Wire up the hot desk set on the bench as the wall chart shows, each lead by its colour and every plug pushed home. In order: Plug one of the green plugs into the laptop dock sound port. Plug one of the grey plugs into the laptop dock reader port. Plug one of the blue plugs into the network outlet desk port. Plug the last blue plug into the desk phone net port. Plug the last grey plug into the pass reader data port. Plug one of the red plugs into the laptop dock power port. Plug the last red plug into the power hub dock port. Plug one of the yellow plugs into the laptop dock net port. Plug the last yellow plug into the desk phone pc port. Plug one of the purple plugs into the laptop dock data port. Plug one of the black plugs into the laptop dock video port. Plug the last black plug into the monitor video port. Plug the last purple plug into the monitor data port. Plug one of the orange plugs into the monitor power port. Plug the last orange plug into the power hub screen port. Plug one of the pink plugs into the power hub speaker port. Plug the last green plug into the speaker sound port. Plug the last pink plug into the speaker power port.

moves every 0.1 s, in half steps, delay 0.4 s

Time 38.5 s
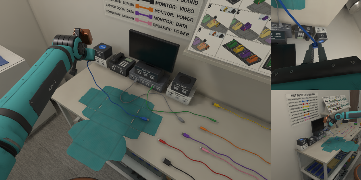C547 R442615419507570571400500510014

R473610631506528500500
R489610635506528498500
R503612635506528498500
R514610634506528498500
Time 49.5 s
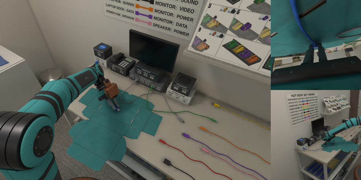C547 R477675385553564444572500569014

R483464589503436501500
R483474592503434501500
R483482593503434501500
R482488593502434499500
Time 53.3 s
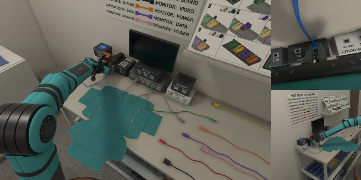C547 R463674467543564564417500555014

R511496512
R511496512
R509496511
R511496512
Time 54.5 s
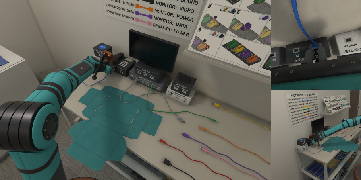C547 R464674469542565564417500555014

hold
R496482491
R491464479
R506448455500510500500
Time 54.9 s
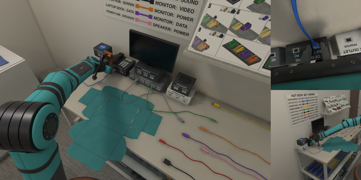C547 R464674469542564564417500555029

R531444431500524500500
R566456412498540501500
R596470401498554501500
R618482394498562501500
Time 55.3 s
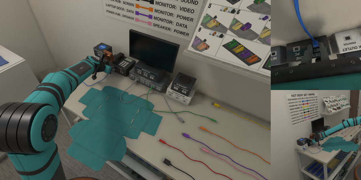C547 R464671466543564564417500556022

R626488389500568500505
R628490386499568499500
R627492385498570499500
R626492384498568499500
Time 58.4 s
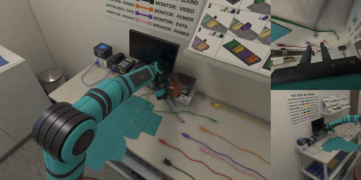C547 R557667379552564443574500568027

R547538448500514500500
R555546442500514500500
R547546448500512500500
R534542461
R517530475500504500500
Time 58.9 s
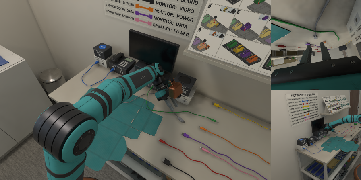C547 R559669377552563443575499567027

R508522486
hold
hold
hold
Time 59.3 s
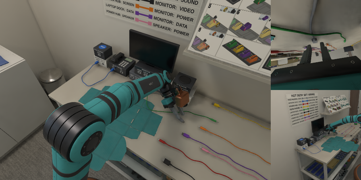C547 R567676369548564439579500561027

hold
R498498499500500500473
hold
hold
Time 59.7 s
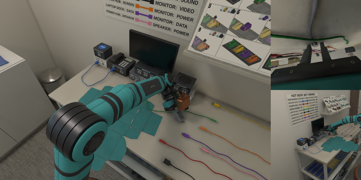C547 R568680367547564439579500561027

hold
R501494488
R505486471
R506476442500498500500
R507464412502494501500
R500458384503486500500
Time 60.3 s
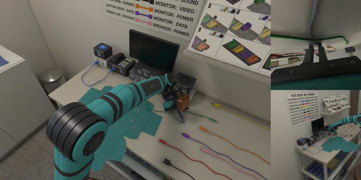C547 R568680367547563439579500561015

R487456361503476500500
R467460350501466498500
R444468348500460500500
R416476362500458500500
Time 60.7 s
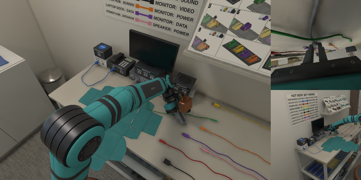C547 R569677361547564439579500561015

R389484384500458500500
R363488419500456500500
R346490459501456502500
R338492500501456502500
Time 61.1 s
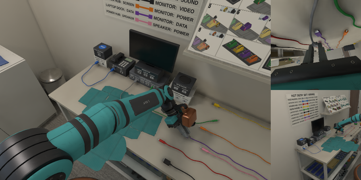C547 R565671338556564448568499573015

R338494538501458502500
R344494568501458502500
R351494591501460502500
R359492608501462504500
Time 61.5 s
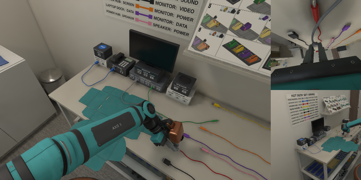C547 R543668322569564465546499589015

R367490618501462502500
R371490627500462502500
R374490631500462502500
R375488636500464502500
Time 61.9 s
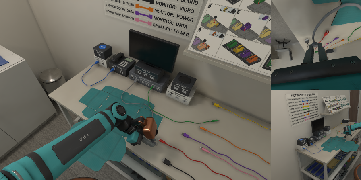C547 R521668331574564480527499596015

R379488638500464502500
R380486642502464502500
R379486644502462502500
R381484647502462502500
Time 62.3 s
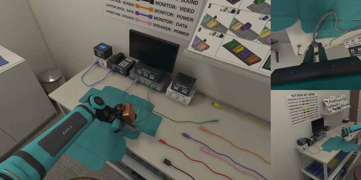C547 R500666350577564495506500600015

R385484648500462502500
R390482652502462502500
R394480655501462502500
R398480657501462502500
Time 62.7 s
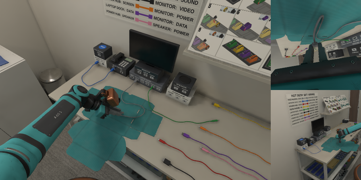C547 R478664374576564512484500599015

R404480661502462501500
R412480665502462501500
R418482667502462501500
R428482670502462501500
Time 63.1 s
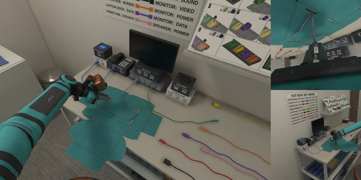C547 R463662395572565526466500594015

R437482672502460501500
R445480676503460499500
R454480679503460500500
R462480676503462500500
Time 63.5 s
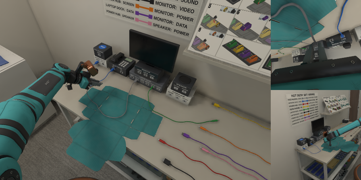C547 R447659424564565541446500584015

R470482670503466500500
R478484652503470500500
R486490628503476500500
R497496596503482500500
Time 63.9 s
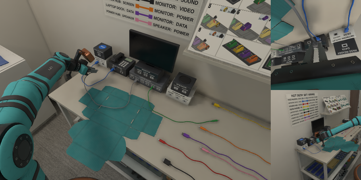C547 R438657452554565554429500570015

R504504566
R509506540
hold
hold
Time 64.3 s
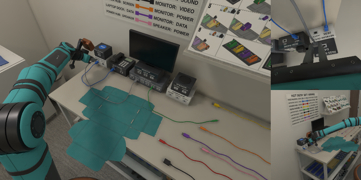C547 R435655473545565561419500559015

hold
hold
hold
hold
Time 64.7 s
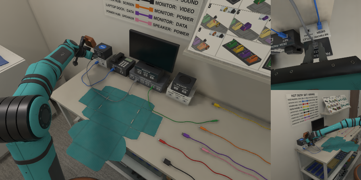C547 R435656482542564564417500555015

hold
hold
R501496497
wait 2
R502496499
R505496504
R509496506502498499500
R511496509
R510496508
R508496509500500500500
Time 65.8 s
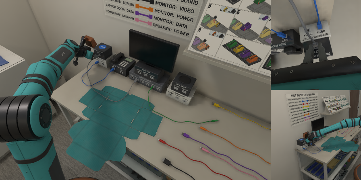C547 R436656482542564564417500555015

R508498509
R509496511
R510496512
R510496512
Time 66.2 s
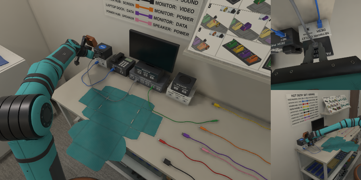C547 R437656484542564565416500555015

R510498512
R509498511
R509498511
R510498512
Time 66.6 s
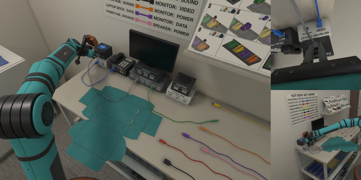C547 R438656485542565564416500555015

R501498497502500499500
hold
hold
hold
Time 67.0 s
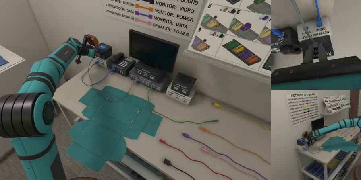C547 R438656486542565563416500555015

hold
hold
R501496497500500500500
hold
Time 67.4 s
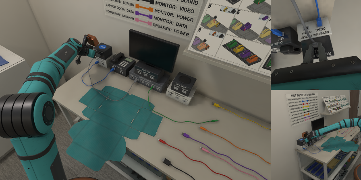C547 R438656486542565564416500555015

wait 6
R501496497500500500514
R501496497500500500508
hold
hold
R498496497
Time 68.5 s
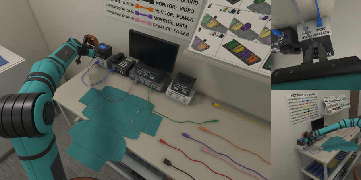C547 R438656486541565564416500554018

R495482489502500499500
R491466479
R502454456500494500500
R519454430498486501500
R550468401495476503500
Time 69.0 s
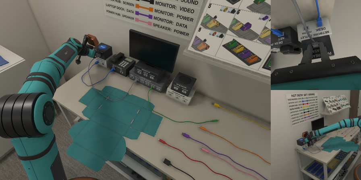C547 R438656486541565564416500554023

R576486378493468504500
R594500366491462505500
R600508361493460504500
R599508362493462503500
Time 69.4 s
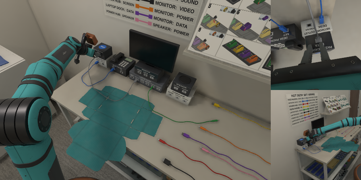C547 R439650479539565565414500551023

R595508366494462502500
R593508368494464500500
R592510371494464500500
R593510368494464499500
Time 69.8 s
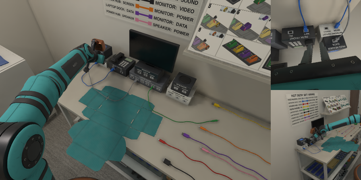C547 R453650459523568569405500532023

R594512366496462501500
R596512363498460500500
R597512361498458500500
R598512360500458500500
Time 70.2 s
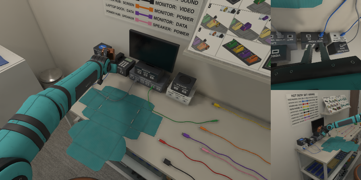C547 R469652438509571570401500513023

R601514358500458500500
R601514359500458500500
R602516360500458500500
R601516361502456500500
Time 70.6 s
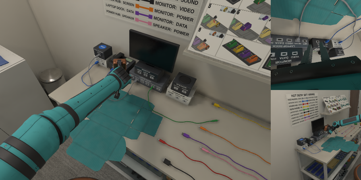C547 R486655413492572569401500488023

R602518361502456501500
R602518360504456501500
R603518359503456503500
R603518359503458504500
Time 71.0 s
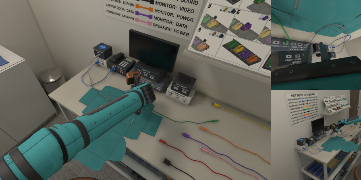C547 R500657394478571567405500469023

R603520359502456504500
R601522358502456504500
R601524358502456504500
R598524363500458506500
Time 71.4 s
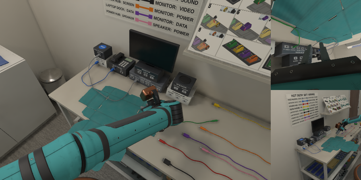C547 R517660371462569562415501447023

R590524371500460506500
R579522388500466506500
R562518409501472504500
R543512437500480503500
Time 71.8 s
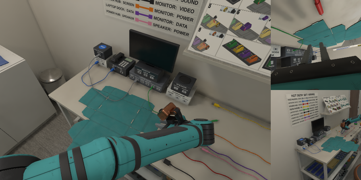C547 R535664347445566552432501427023

R523508464
hold
hold
hold
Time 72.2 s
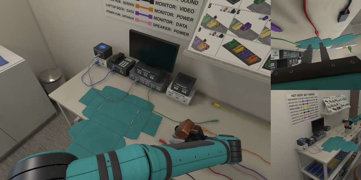C547 R546666332437563545443501418023

hold
R497498499
hold
R496498500
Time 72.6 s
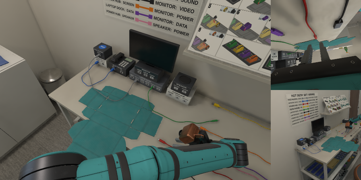C547 R548667329435563542446500416023

R495498503
hold
R497498502
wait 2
R480510510
R465522522
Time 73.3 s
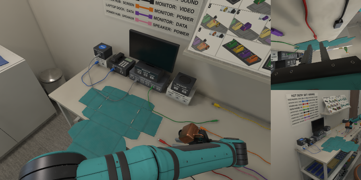C547 R548668329435563541447500415023

R443538536
R436546541
R443546536
R457542525
R474530514
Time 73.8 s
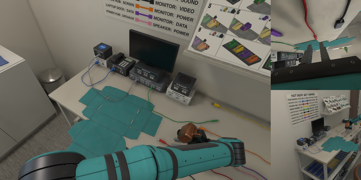C547 R546669330435563541447500415023

R485522507
hold
hold
hold
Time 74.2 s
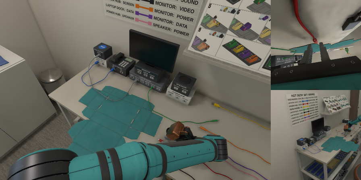C547 R537677337435563541447500415023

hold
R497498499499500498477
hold
hold
